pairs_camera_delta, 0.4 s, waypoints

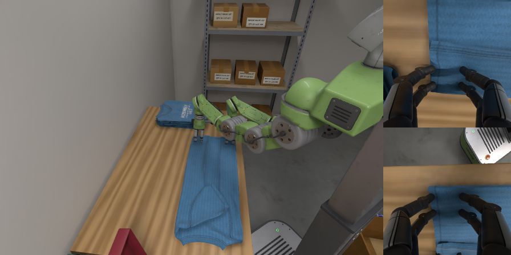R 233 76 1330, 0 80 60, -12 59 -80, 46, tips 19 -31 146, 18 31 146, -18 31 146, -18 -31 146. L 48 63 1349, 0 80 59, -12 59 -80, 46, tips 18 31 147, 18 -31 146, -18 -30 146, -18 31 147. Base. Camera 868, 0 -81 -59

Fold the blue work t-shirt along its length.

R: position x=+0 y=+3 z=+2 rotation rx=-0.2 ry=+0.1 rz=-0.1 grip=-38 thumb thumb_x=+0 thumb_y=+19 thumb_z=-5 index index_x=+0 index_y=-27 index_z=-9 middle middle_x=+0 middle_y=-26 middle_z=-8 ring ring_x=+0 ring_y=+27 ring_z=-9 | L: position x=+0 y=+3 z=+1 rotation rx=-0.3 ry=+0.1 rz=-0.2 grip=-38 thumb thumb_x=+1 thumb_y=-18 thumb_z=-5 index index_x=+0 index_y=+25 index_z=-7 middle middle_x=+0 middle_y=+25 middle_z=-7 ring ring_x=+0 ring_y=-25 ring_z=-7 | base forward=+0 left=+0 turn_left=+0.0
